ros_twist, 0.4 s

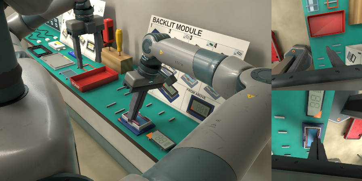R 380 289 41, -24 17 -96, -95 -21 21, 2. L 320 541 147, 0 0 -100, 97 23 0, 70. Camera 90 -356 550, 37 78 -50, 90 -43 -1

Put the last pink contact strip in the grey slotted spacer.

right_twist: {linear: {x: -0.006, y: 0.000, z: -0.005}, angular: {x: 0.16, y: -0.17, z: 0.00}}
right_gripper: {position: 0.000}
left_twist: {linear: {x: 0.000, y: 0.000, z: 0.000}, angular: {x: 0.00, y: 0.00, z: 0.00}}
left_gripper: {position: 0.070}
